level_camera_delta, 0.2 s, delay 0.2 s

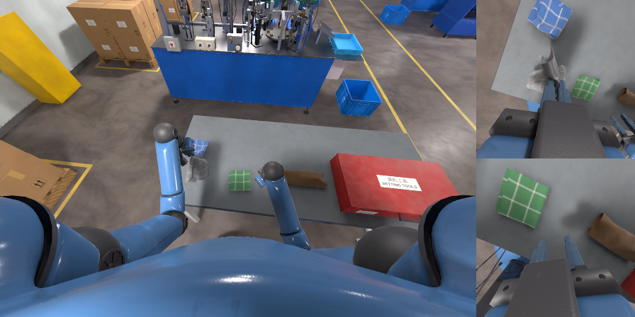R 129 739 332, 1 96 27, 82 -16 55, 37. L -231 643 432, 11 96 27, 98 -16 15, 9. Base. Head 0 58. Camera 1682, 0 85 53, 100 0 0

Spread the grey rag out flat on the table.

R504495511499531509503 L507489501502486494498 B500500500
